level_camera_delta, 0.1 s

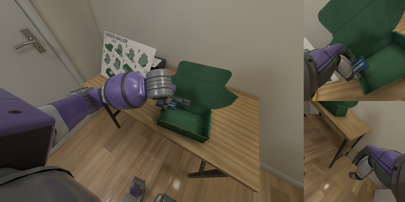R 413 454 -249, 0 100 0, 26 0 97, 31, tips 15 24 124, 20 70 126, 4 69 125, -12 70 122. L 74 382 289, 0 100 0, -40 0 -92, 40, tips 15 -17 124, 21 -73 125, 4 -73 126, -13 -70 122. Base. Head 25 52. Camera 1305, 0 79 62, 100 0 0

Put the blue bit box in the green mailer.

R500500500500500500501t500500500m500500500r500500500 L539501483500500500485t500484497i500509498m500505499r500501500
